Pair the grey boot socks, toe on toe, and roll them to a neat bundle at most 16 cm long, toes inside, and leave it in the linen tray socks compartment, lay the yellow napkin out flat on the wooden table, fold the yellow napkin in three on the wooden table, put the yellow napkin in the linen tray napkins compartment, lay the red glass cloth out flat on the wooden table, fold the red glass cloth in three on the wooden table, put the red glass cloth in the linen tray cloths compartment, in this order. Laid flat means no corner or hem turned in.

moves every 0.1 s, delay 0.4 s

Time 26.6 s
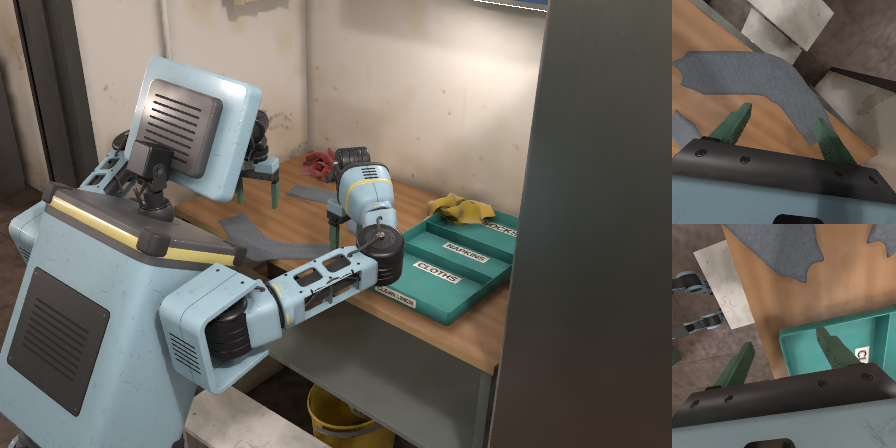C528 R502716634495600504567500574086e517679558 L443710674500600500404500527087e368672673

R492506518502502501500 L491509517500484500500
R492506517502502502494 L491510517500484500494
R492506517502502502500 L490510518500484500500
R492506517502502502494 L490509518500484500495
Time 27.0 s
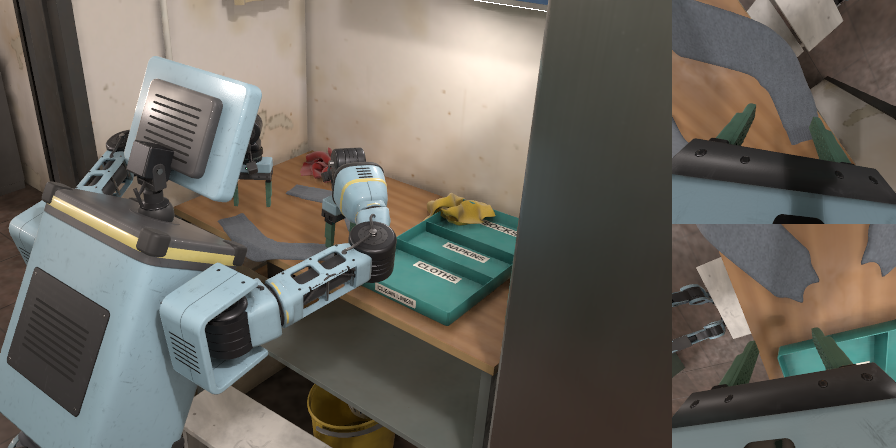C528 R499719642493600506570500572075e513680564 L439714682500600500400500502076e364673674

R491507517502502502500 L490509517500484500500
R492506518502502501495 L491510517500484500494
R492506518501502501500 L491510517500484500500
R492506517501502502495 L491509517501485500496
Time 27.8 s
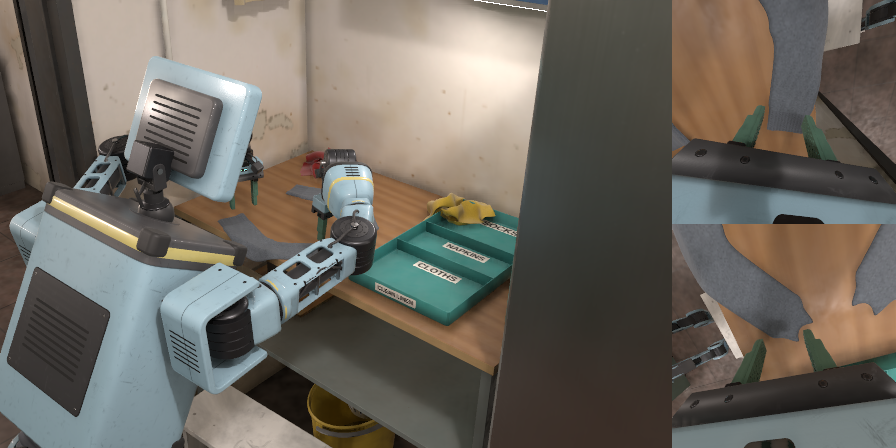C528 R491724657489599512574501568053e503683575 L431722697500600499411500454053e358678676

L497502504500496500500
R499501501501500501503
R500500500 L501500500
R500500500500500500495
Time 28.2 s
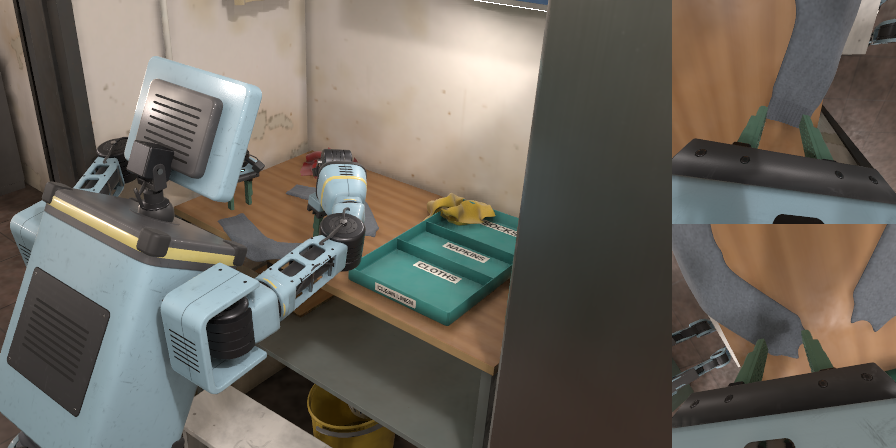C528 R489726663487598514575501566048e498684580 L428725703500600499421500439046e356680676

hold
hold
hold
R501503500 L500503500
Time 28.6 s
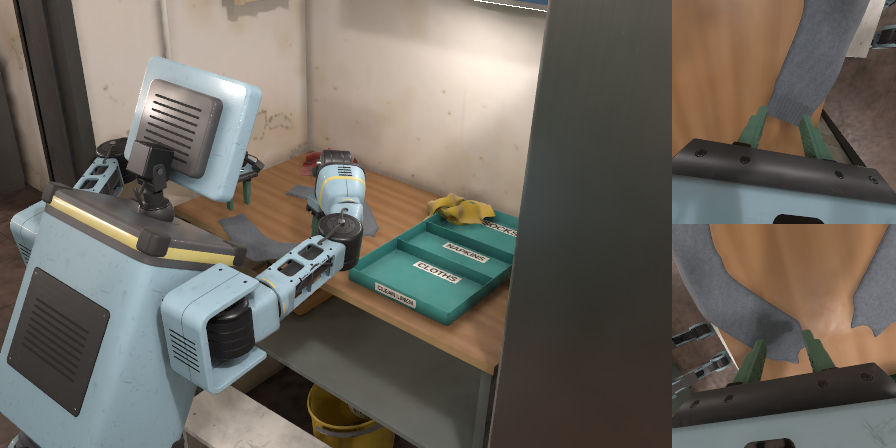C528 R488726665486598515576501565051e497684580 L427726704500600499424500435046e356680676

R501506500 L500507500
R500510499 L500511500
R500513499 L500513500
R501515500 L500515500e498503500
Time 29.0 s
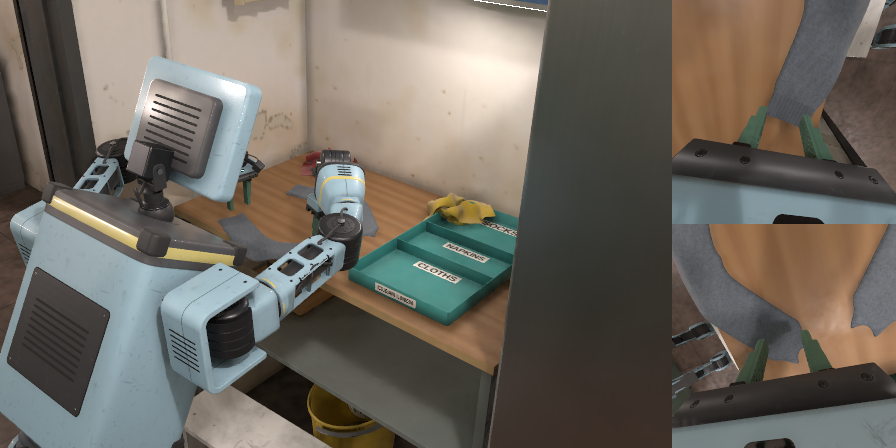C528 R488726665487598515576500565046e497684580 L427726705500600499424500435046e356680676

R500516500 L500517500
R500516499 L500517501
R500515499 L500515501
R500511500 L500511500
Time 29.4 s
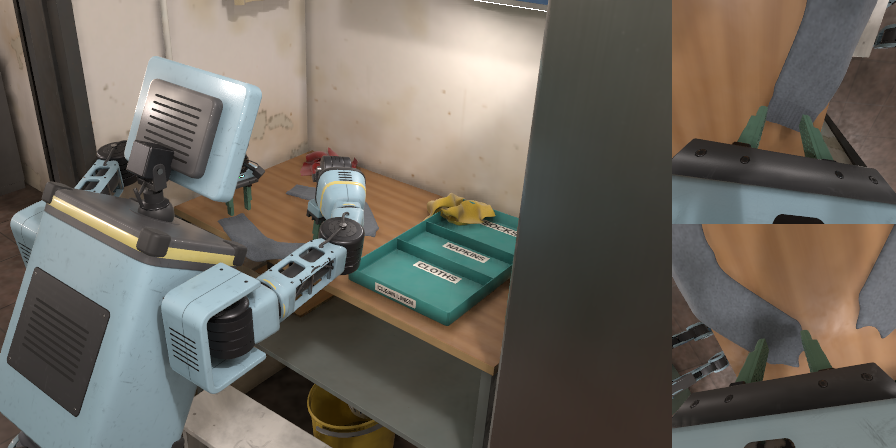C528 R488731664486598515576501565046e498686580 L427731705500600500424500435046e356682676

R500507500 L500508500
R500506500
hold
hold
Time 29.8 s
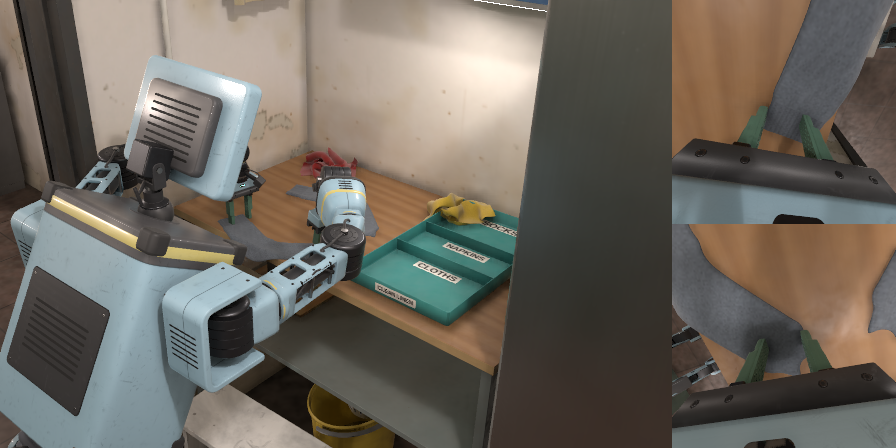C528 R488738664487598515576501565046e499690579 L427738705500600499424500435046e355684676

R501505500 L500505500
R501504500499500500494 L500504500500500500495
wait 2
L501504501
R500504500500500500496 L501504501500500499496
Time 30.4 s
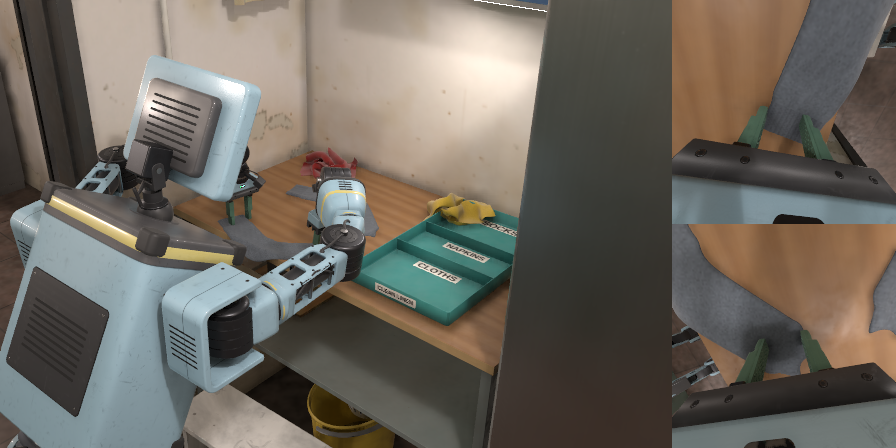C528 R488738664487598515576500565046e499690579 L427738705500600499424500435046e356684676

hold
hold
R501504501499500500495 L501504501500500500494
hold
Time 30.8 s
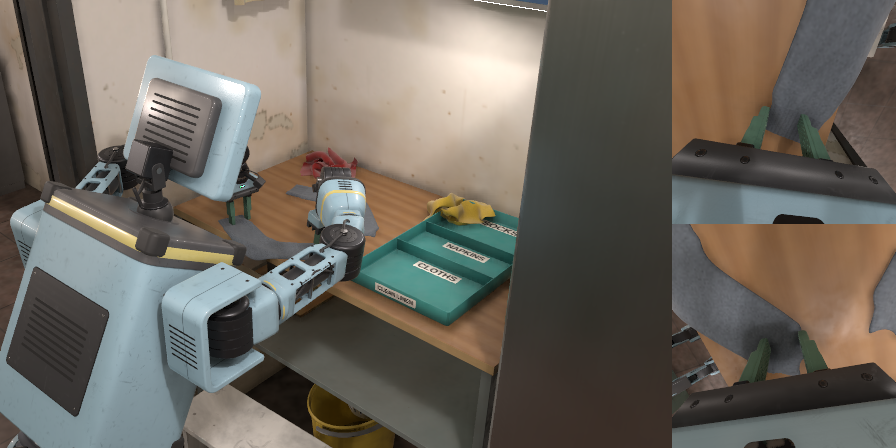C528 R488738664487598515576500565040e499690579 L427738705500600499424499435041e356684676

hold
hold
R501504500500500500495 L501504501501500500496
hold
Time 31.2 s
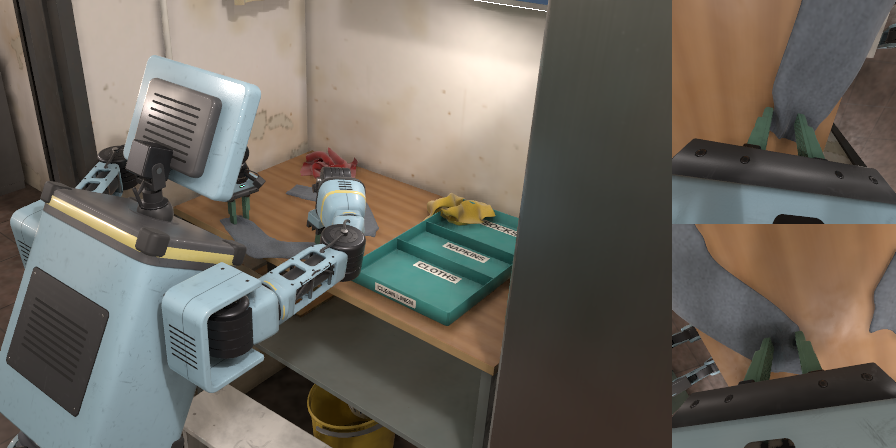C528 R488738664487598515576500565032e499690579 L427738705500600499424499435031e356684676

hold
hold
R501504501500500500495 L501504501500500499494
hold
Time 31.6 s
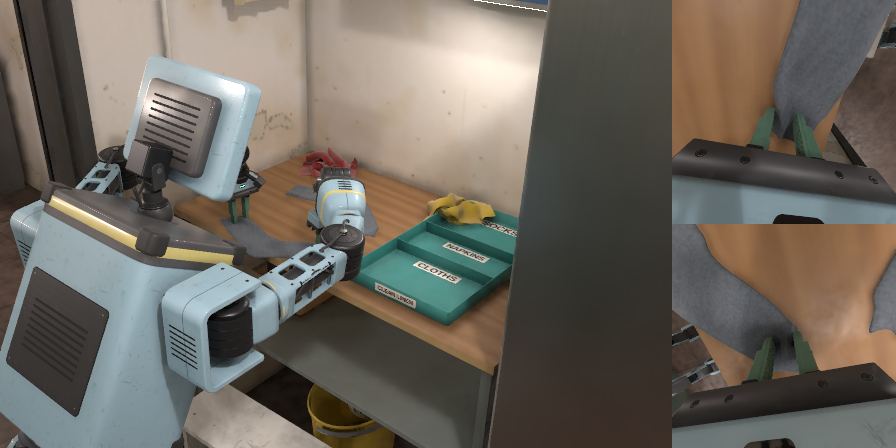C528 R488738664487598515576500565027e499690579 L427738705500600499424500435028e356684676

hold
hold
R501504501499500500496 L500504501500500500496
hold
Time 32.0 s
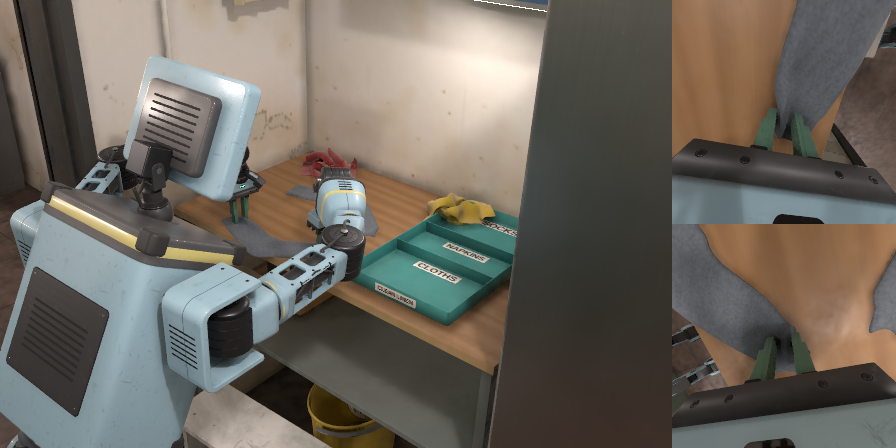C528 R488738664487598515576500565022e499690579 L427738705500600500424500435022e355684676

hold
hold
R500504500500500500494 L501504501500500500495
hold
hold
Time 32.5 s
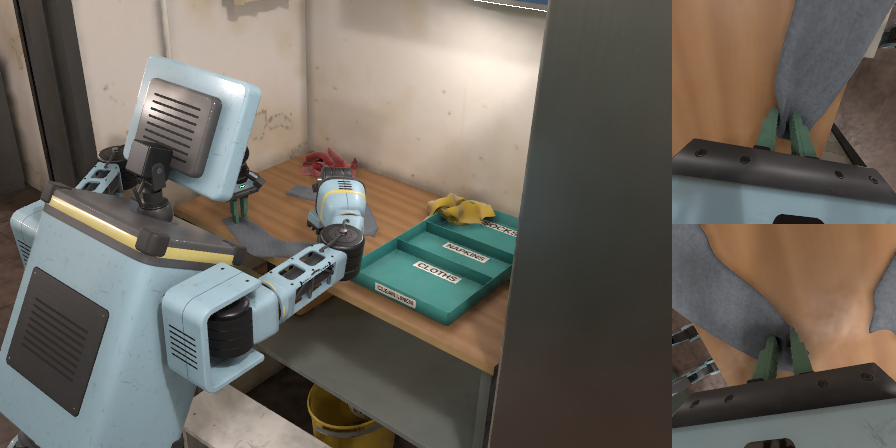C528 R488738664487598515576501565018e498690579 L427738705500600499424500435018e355684676

hold
R501504501500500500497 L500504501500500500496
R501504501500500500497
R501504501500500500497
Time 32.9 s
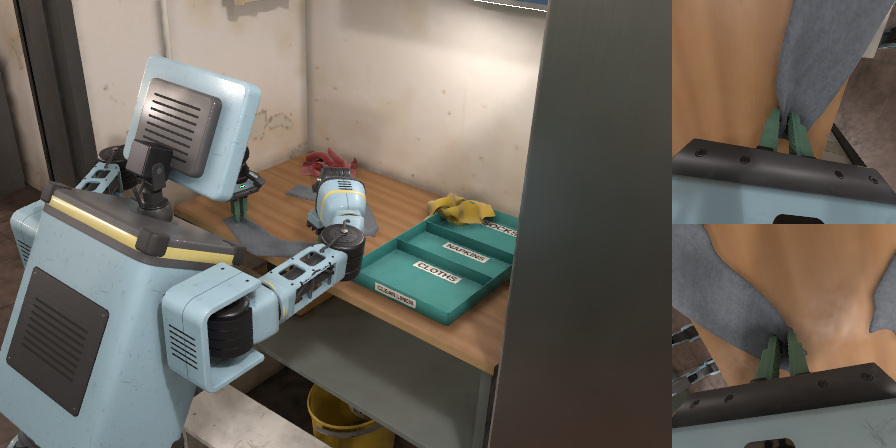C528 R488738664487598515576500565013e499690579 L427738705500600499424500435014e355684676

hold
L501504501500500500497
hold
hold
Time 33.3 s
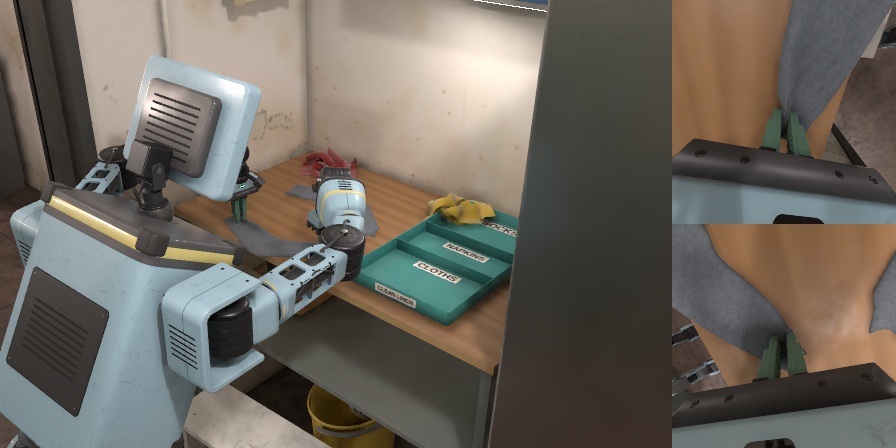C528 R488738664487598515576500566006e499690579 L427738705500600499424500435010e355684676

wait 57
R501498500 L501498501501499499500
R501492500 L501492501
R500483500501499499495 L501482502502499498500
R500476499502499498500 L502474502503498497500
R500471499503499497500 L503470504504497497500
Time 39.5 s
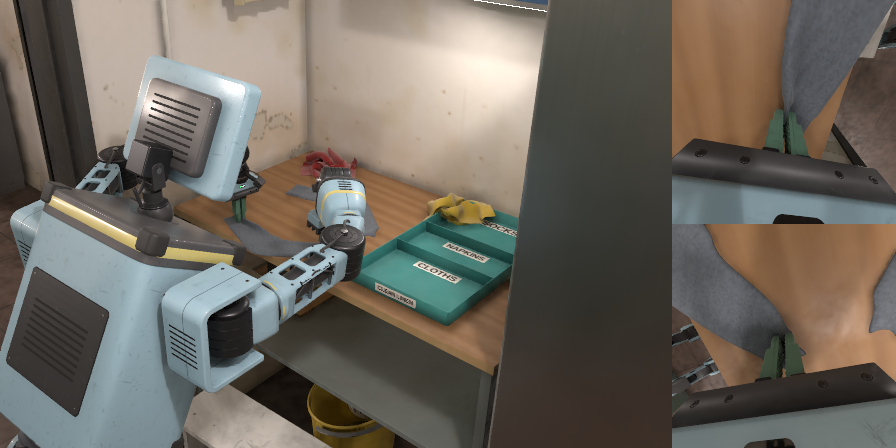C528 R488738664487598515576500566006e499690579 L427738705500600499424500435005e356684676

R501469500504498496500 L506469506504497496500
R503469503506498494500 L509469509506497494500
R506470506508498492500 L512470512508496492500
R509473509508498492500 L515473515508496492500
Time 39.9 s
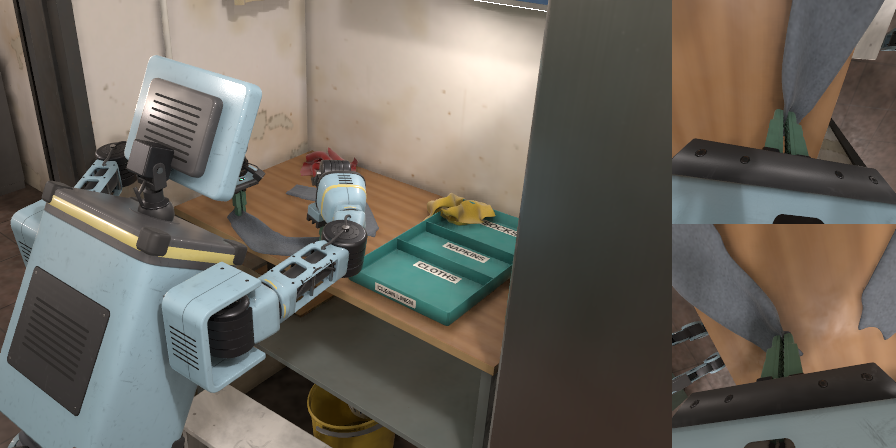C528 R488731664488598516575498566003e500687578 L428731705503600502425504433005e354682676

R511476511508498492500 L517476518507496492500
R512480513507499493500 L518481519506496493500
R511484512506499494500 L516484518506497494500
R509489510505499495500 L513488514505498496500
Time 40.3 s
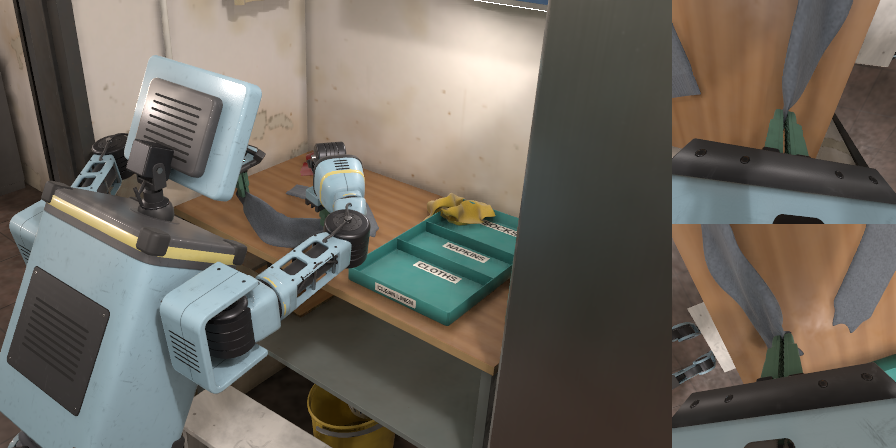C528 R490717665496597525572486567003e501679576 L431718709511599512430516431005e354676676

R507493507503499496500 L509492510503499497500
R503496504 L505496505502499498500
R501499501501500499500
R500500500
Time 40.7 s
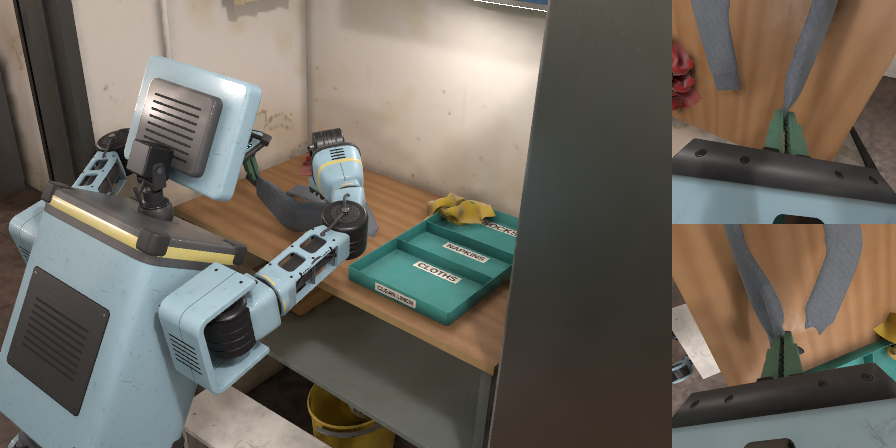C528 R494709670504594534569473567003e500675576 L438709716520596521436529429005e358674675

hold
hold
hold
hold
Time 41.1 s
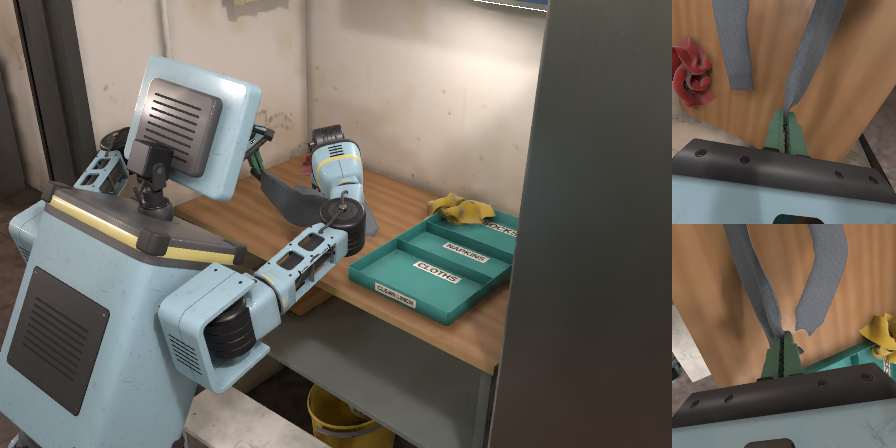C528 R496706672508592538567467566003e499674577 L441706720523594525438534429005e360673674

hold
hold
hold
Le502506501
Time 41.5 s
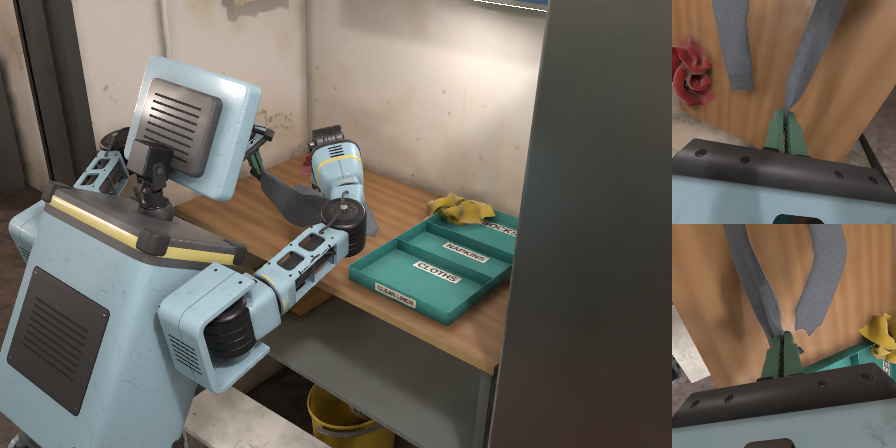C528 R496706672508592538567467566003e500674577 L441706720523594526438534429005e360673674

Le503513502
L500501500e505517503
Le507517501
Le508518501
Le509521500
Le512529500
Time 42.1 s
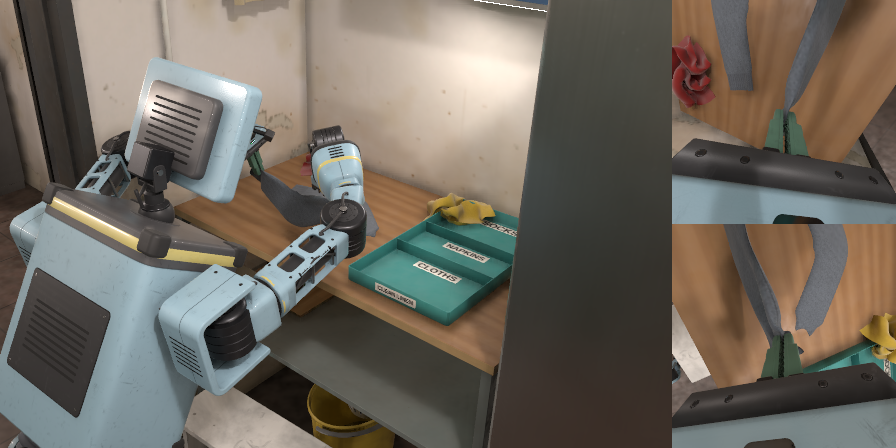C528 R496707672508592538567467566003e500674577 L441707720523594525438534429005e361676675

Le511523499
Le510516499
Le511518498
Le512516497
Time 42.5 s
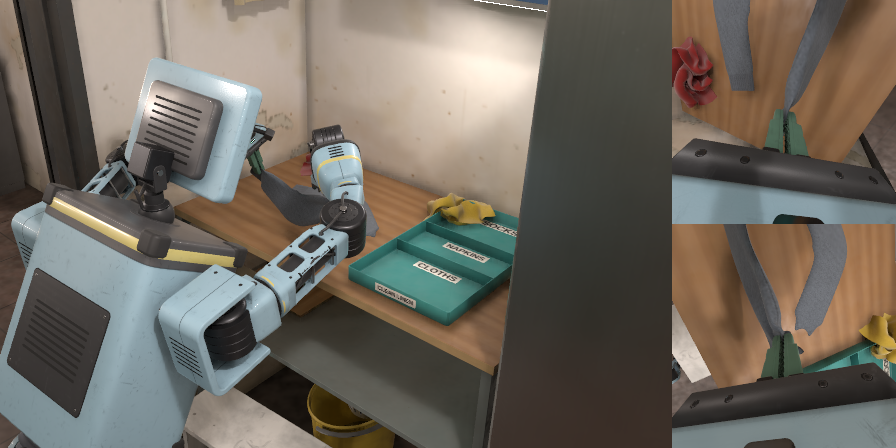C528 R496706672508592538567467566003e500674577 L441706720523594525438534429005e363682675

Le512514496
Le513515496
hold
hold
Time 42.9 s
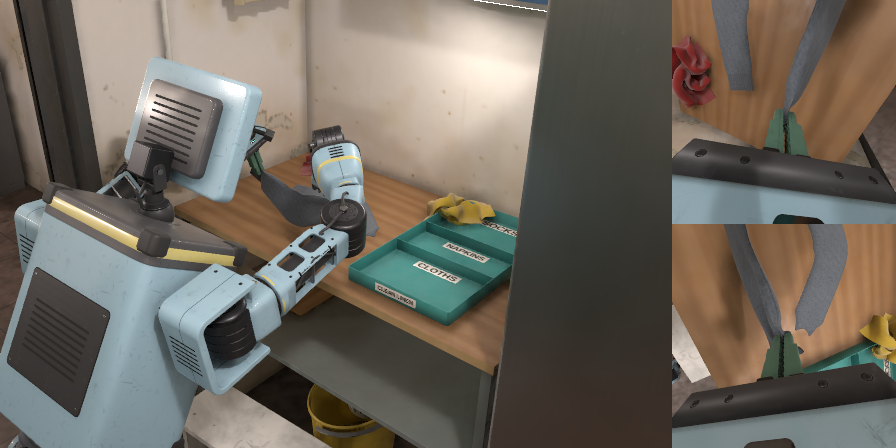C528 R496707672508592538567467566003e500674577 L441707720523594525438534429005e368691675

Le503501499
hold
hold
hold
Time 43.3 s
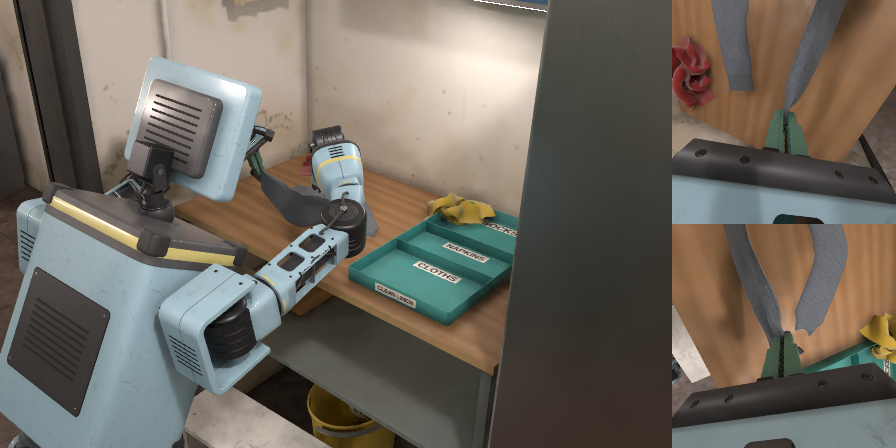C528 R496706672508592538567467566003e500674577 L441706720523594525438534429005e372697673

R500500500
L500500501
R502500502 L503500502501500500500
R506501504501500499500 L506501503503500500500e501496501
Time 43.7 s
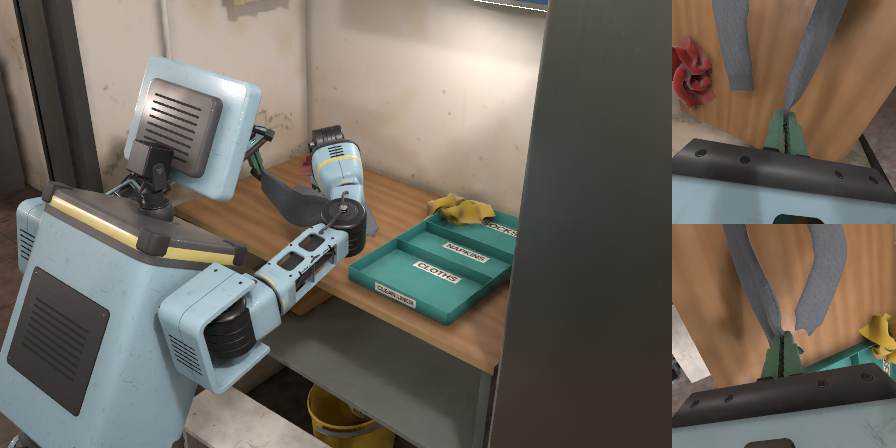C528 R496706672508592538567467566003e500674577 L441706720523594525438534429005e373697673

R509502505503501498500 L509502505505500500500
R511503505504501497500 L510503506506501501500
R509505504504501496500 L509505504509501502500
R505508501504501496500 L504508500510500503500
R497508495 L497509495508500503500e489507503
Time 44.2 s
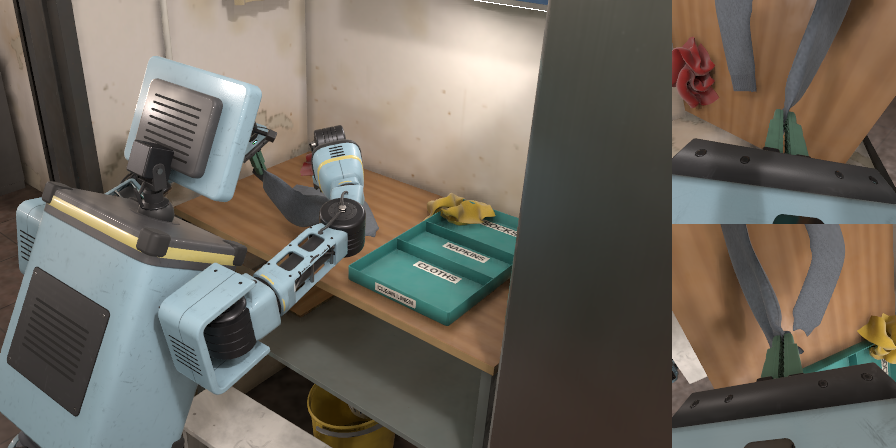C528 R498707673509592539567465566003e499674577 L443707721523593528438536430005e373696673

R492508490 L492509491506500504500
R490509488 L489508489503499504500e484501504
R490509488499499500500 L489509488501499504500
R490510488498498500500e507500493 L489509488501498503500e487499503
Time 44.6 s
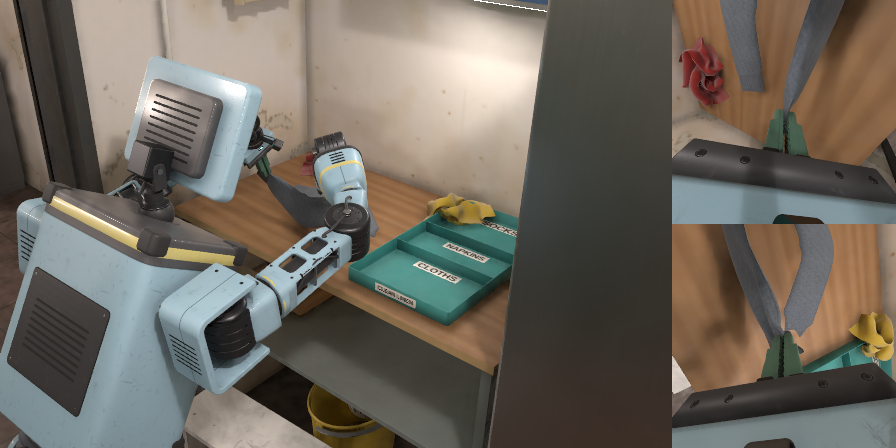C528 R501709674515589544566458562003e502676575 L445709722520590540436542436005e374697673

R490510489498497501500 L490510489500498502500e487498503
R491508490498497501500 L491508490499498502500
R492509491 L492508490499498502500e492498502
R494506493499499500500 L494506493
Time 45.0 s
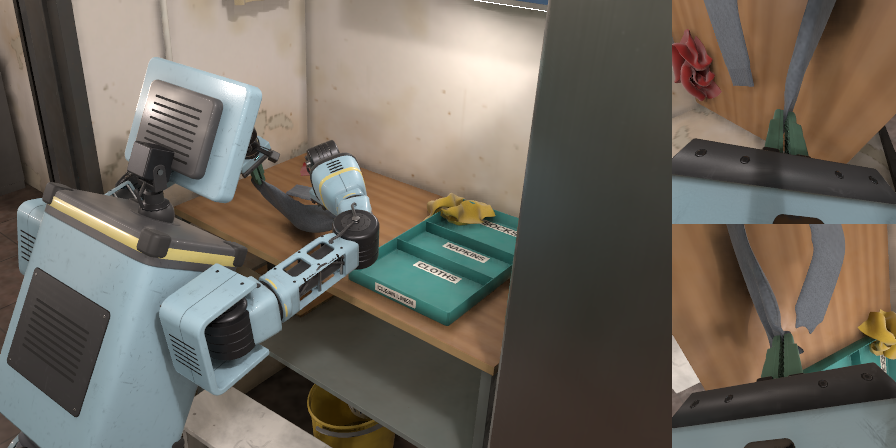C528 R497713670514589544566458563003e506678572 L441713718515589544435542437005e367699674

R495504495499499500500 L495504495500499501500e494496501
R497502497499499500500 L497503497499499501500
hold
hold
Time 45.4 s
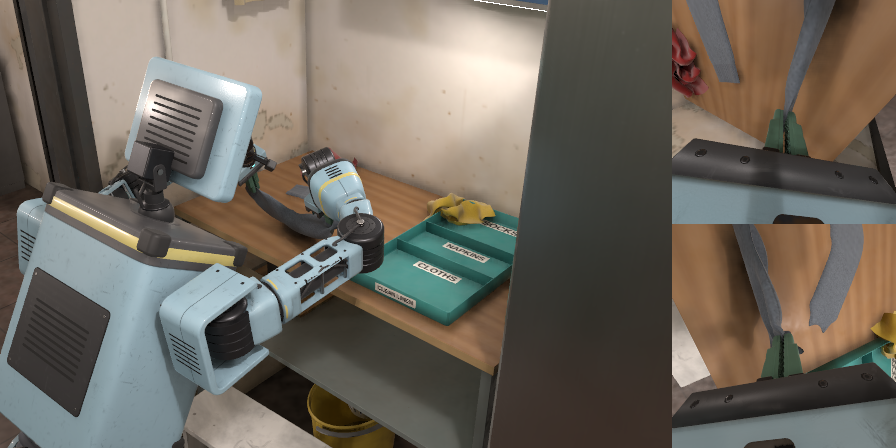C528 R493717665512590542564461566003e509679569 L437717713510589544436540435005e362698675

hold
L500500500
hold
R499501500 L500501499
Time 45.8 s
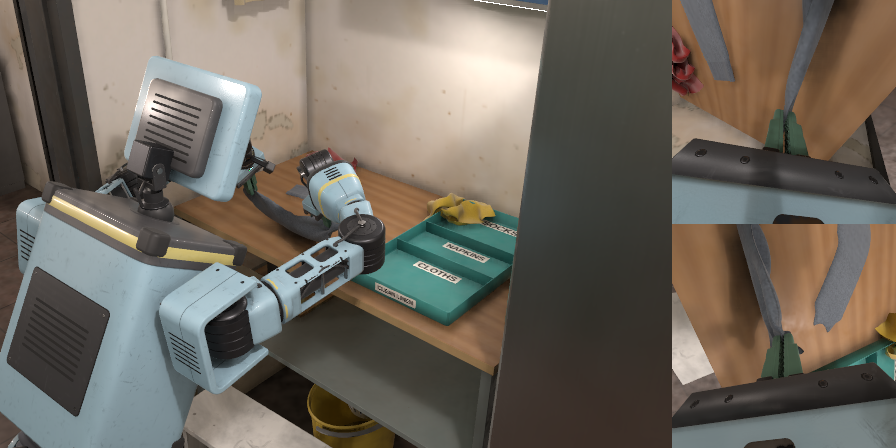C528 R492718663512591541563462567003e509679568 L436718711509589544436539434005e361697676

R498503498 L499503498500499501500
R496506495500499500500 L497506496500499503500
R495508493 L495509493499499503500e498499501
R494510491500499499500 L494510491499498504500
R493511490 L493511491499497505500e497494501
R493512490500499500500 L493513490499497505500e496491501
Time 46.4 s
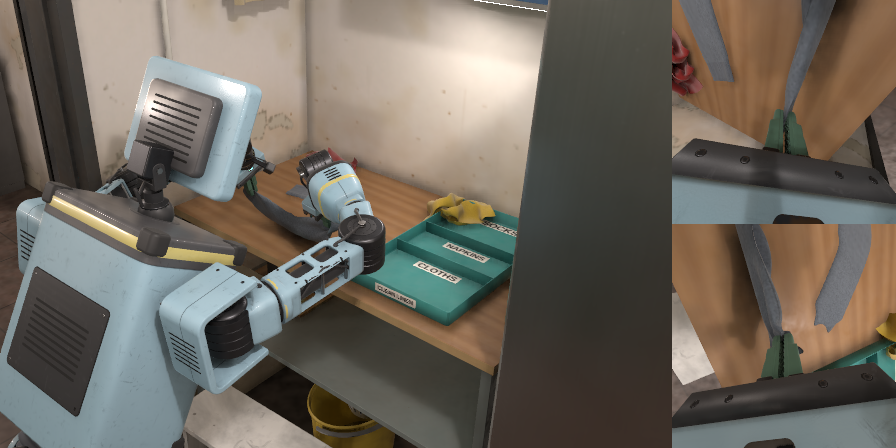C528 R491718663512591541563462567003e509679568 L436718711508590544436538433005e361698675

R493514490500498500500 L493513490498497504500e496492501
R493514490 L493514490497497504500e498493501
R492514490499499499500 L493514490497497505500e499493501
R493513491 L493513491497498505500e500494500
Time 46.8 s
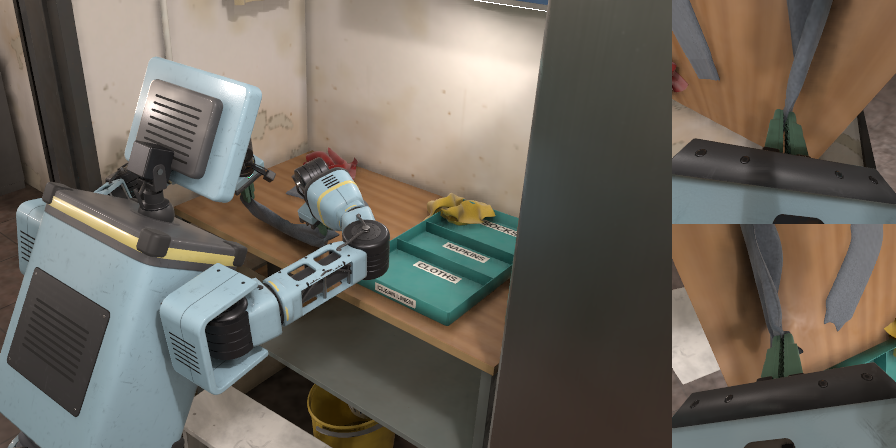C528 R488722660512590541562461568003e511681566 L434723708501590543436534431005e360697676

R494512492500499500500 L494511492497498504500
R496510493500499500500 L495510493497498503500e500496500
R496510494 L496510494498498503500
R498504497 L498504497e500496500
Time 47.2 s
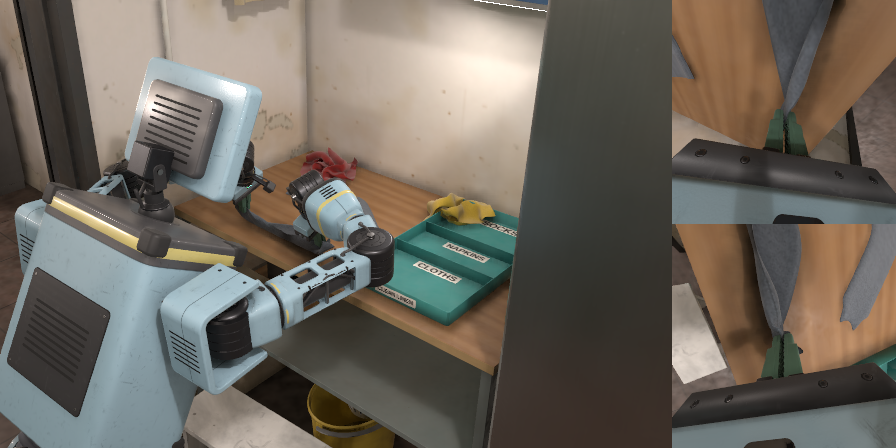C528 R485729655511590541560461570003e514684564 L431729703493592540437527427005e359694676

R499502498 L499502498499500501500
hold
hold
hold
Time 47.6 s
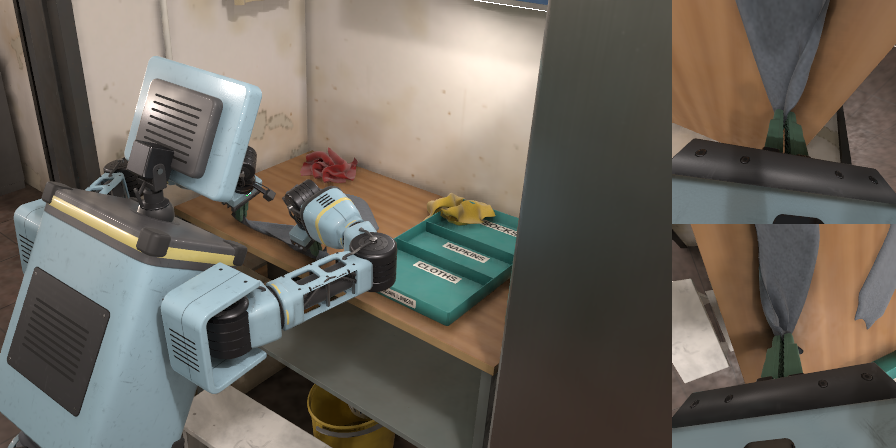C528 R483733652511591541559461570003e515686562 L428733700487592536438521425005e359692676

R500499500500500500515 L500500500500500500504
R499499500500500500505 L500500499e499496500
hold
hold
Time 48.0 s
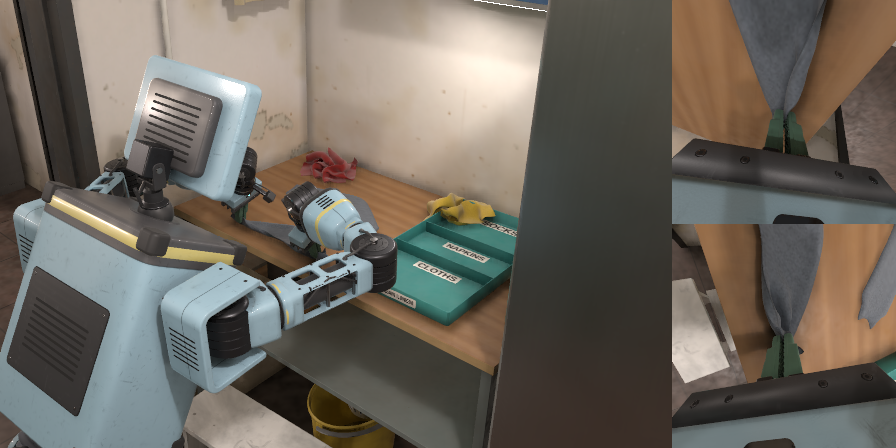C528 R483734651511591541559461570003e515686562 L428734700486593535438520424005e359692676

hold
hold
R500500500500500500516 L499500500500500500516
R500500499
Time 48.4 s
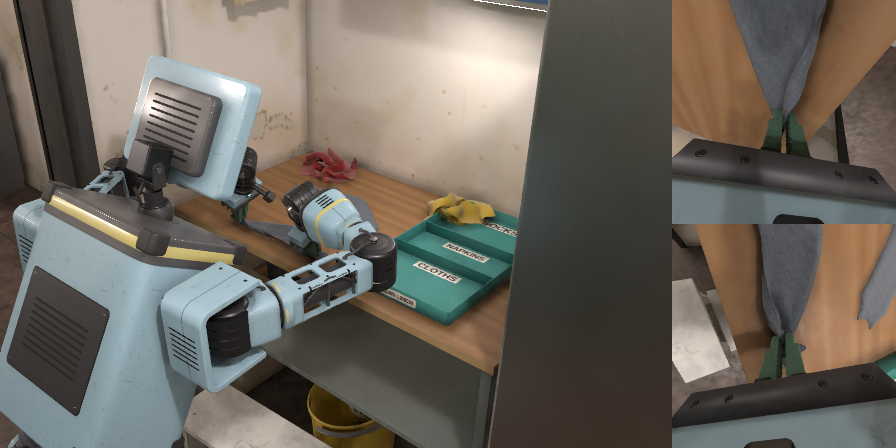C528 R483733651511591541559461570007e515686562 L428734699487593535438520424008e359690676

R499500499500500500527 L499500499500500500528
R499499499 L499500499
R499496499500500500518 L499497499500500500517
R500490500 L500490499e500492500
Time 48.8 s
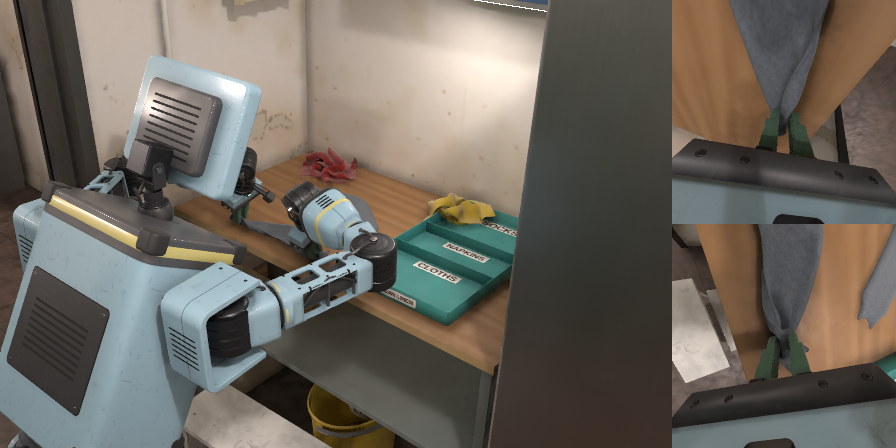C528 R483734651511591541559461570022e515686562 L428734699487593535438520424022e359691676

R502481500 L502481500e501481500
R504472501 L504471501500499499500e503471499
R505469502500503500500 L505467503500498496500e500471498
R506469505502507501500 L507468506499496491500
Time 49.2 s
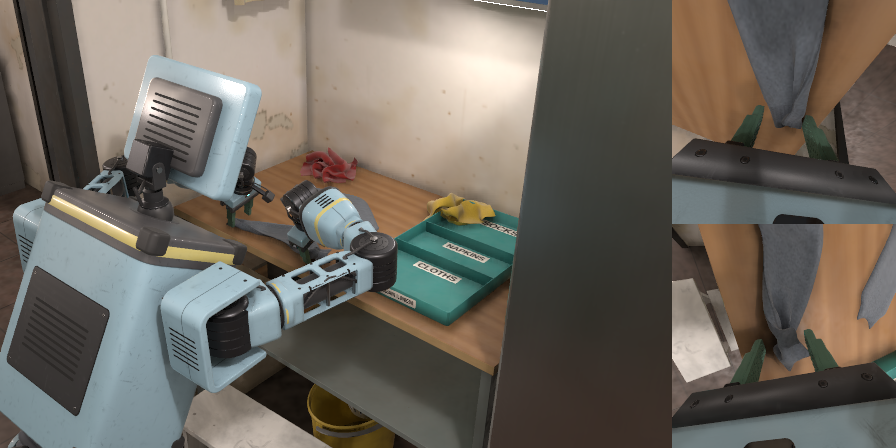C528 R482732651511591541559461570055e515685562 L427733699487593535438520424055e358690676

R507475507502510502503 L509475510498495487500
R510479511502511502500 L511479513498494485500
R512481513502511502497 L512481516498494486503
R513485513502510502500 L513485517498495487500
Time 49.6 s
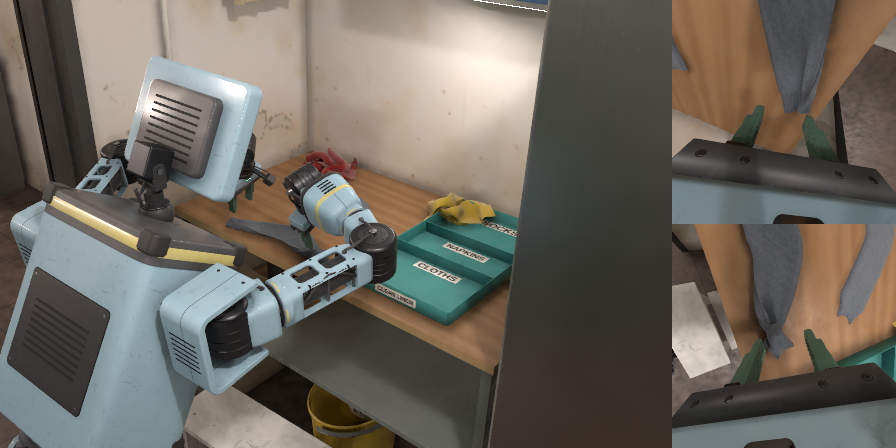C528 R484720652512590541562461568055e514680562 L429720700490593535440523423055e359680676

R512489513501508501500 L513489516499496489494
R510493511501506501500 L510494514500496492500
R506497507501504501500 L507497510500497494500
L503499504
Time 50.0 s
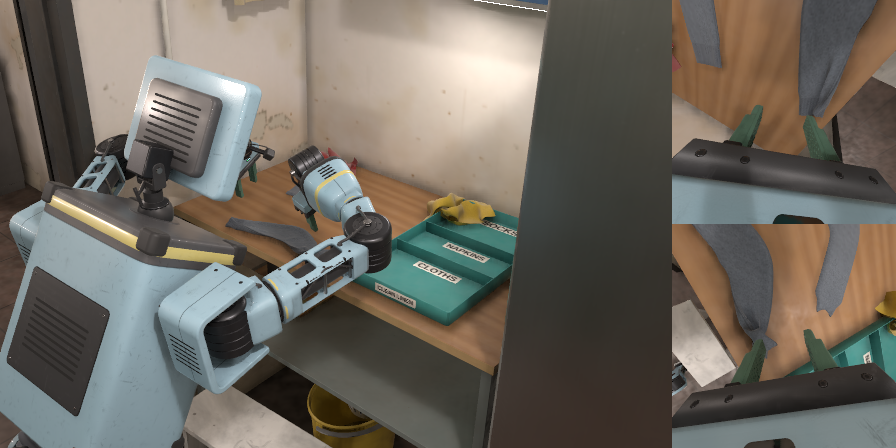C528 R489711656516590541573461556053e512676564 L434711706507595532453531417058e356677676

hold
hold
hold
hold
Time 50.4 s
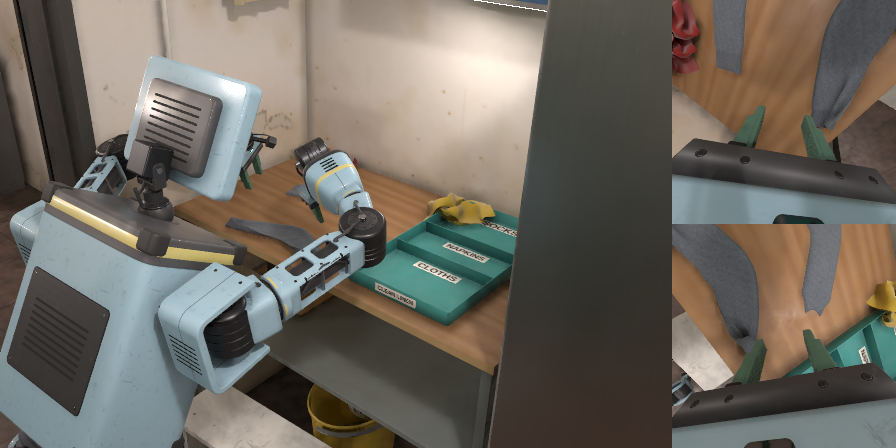C528 R492709660518589541578462549053e509674567 L438709711516594532461535415052e357678676

R499502500499498500496 L499501499499500501503
R497504500497495501491 L498503498498500502492
R495506500496492501500 L497506497497501503500
R494508500495489501493 L495509496497501504485
R493510499493487502500 L495510494496500505500
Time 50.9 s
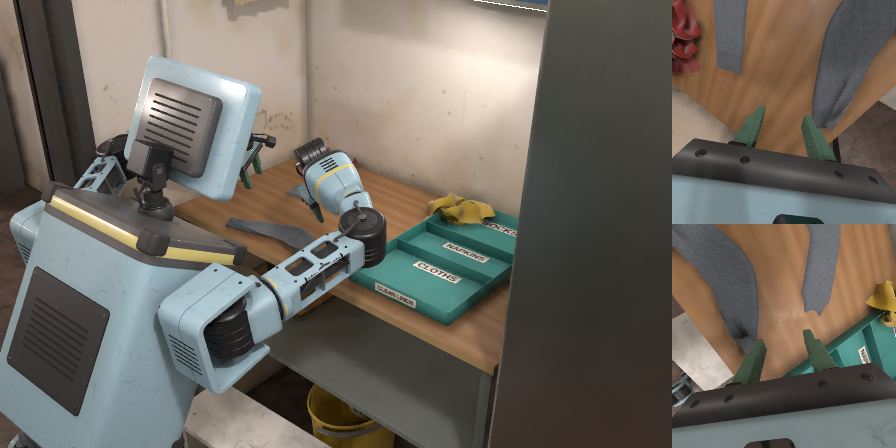C528 R492709660518589541578462549053e509674567 L438709711516593532461536415052e357678676

R492510499493487502494 L495510494496500505493
R492510499493486502500 L494510494495500505500
R492511499492486502493 L494510494495500505493
R491511500492486502500 L494511495496501506500
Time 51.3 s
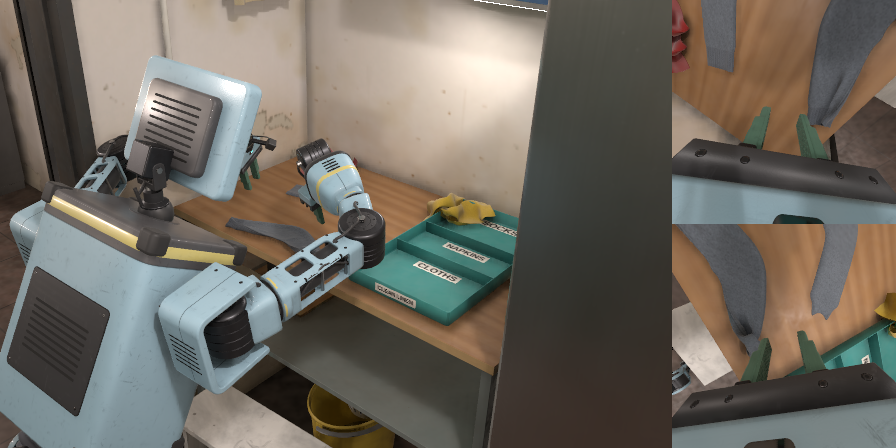C528 R490711660512592538572466560037e509675568 L436711710512595528459531414037e358678676

R491511500493486502493 L494512495496501506494
R491511500493486501500 L494511494495500505500
R492511500492486501493 L494511494495500505493
R491510500492486502500 L494511495495500506500
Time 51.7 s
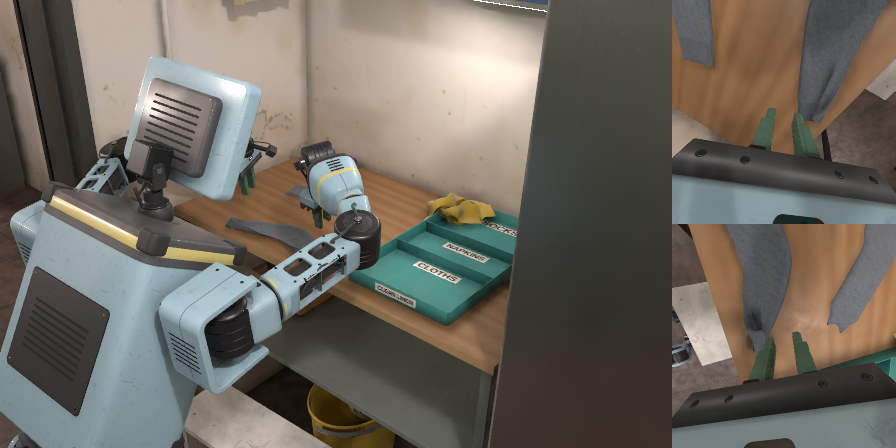C528 R487715660503595530560474575024e506678571 L434715707506597522457522412024e359680676

R492510500493486502500 L494511495496500506497
R493510499493487502500 L495510495496500505500
R494509499494489501490 L495508495496500504495
R494507500495492501500 L496506496497500503500
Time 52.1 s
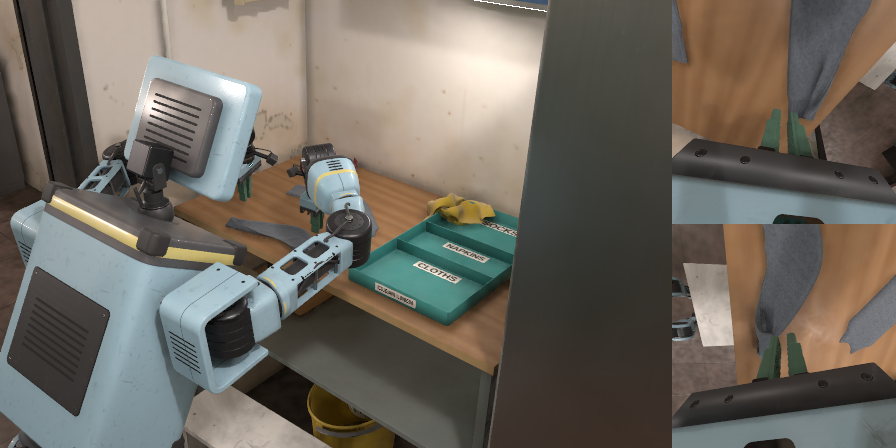C528 R483721660495598517541487590010e501680576 L431721705497599515455512412010e360681676

R496505500497494501500 L497504497498500502500
R499503500
R500501500499499500500 L500501500
hold
